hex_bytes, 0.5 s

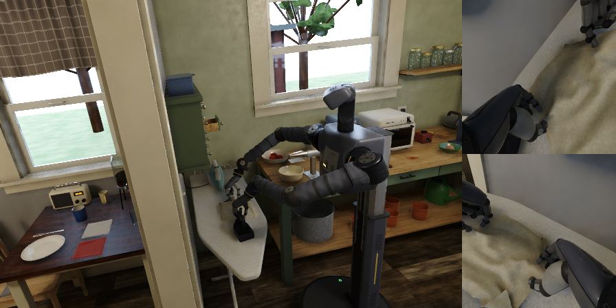R -71 900 1580, 12 94 -32, -93 0 -36, 17, tips 16 24 124, 15 69 125, 7 44 74, -10 40 66, -22 39 59. L -37 901 1378, 0 99 -12, 100 0 -2, 9, tips 15 -29 123, 16 -63 123, 6 -44 72, -10 -40 64, -21 -40 58. Camera 1794, -4 36 93, 99 10 0

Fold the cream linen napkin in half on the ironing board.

7FE7FE7FF800800801FB38058277FA7FF7DA8018018007D18017FF7D281380D7C8803800800800800801FD88008008008008158068028007BD8018017D38008067DA
